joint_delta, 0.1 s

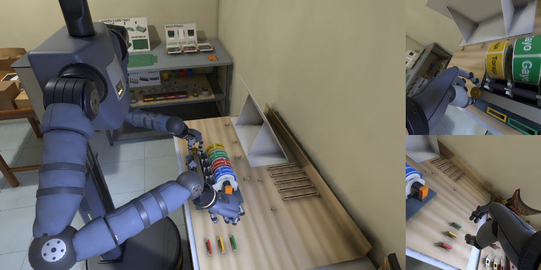R joints -4 59 -16 121 35 -57 32, 446 -317 187, 0 0 -100, 99 13 0, 36, tips 15 21 124, 23 72 125, 6 73 125, -10 40 66, -22 39 60. L joints -9 5 -35 110 -39 -96 82, 363 136 78, 0 0 -100, -61 -79 0, 5, tips -2 -32 124, 31 -60 125, 7 -45 69, -10 -42 62, -21 -41 56. Torso joints 848. Base. Camera 358 -786 891, 4 78 -62, 100 -5 -1

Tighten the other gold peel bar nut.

R500500500500500500500499t500500500m501501500r500500500l500500500 L500500500500500500500511t510508500i490492500m500500499l500500500 B500500500
